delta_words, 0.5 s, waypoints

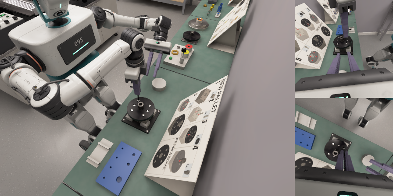R -51 543 464, 0 100 0, 19 0 98, 4. L 11 548 579, -25 62 -74, -95 0 32, 30. Base. Camera 695, -1 79 61, 100 1 0

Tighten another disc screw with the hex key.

R down 8 ccw 39 close 4 L left 1
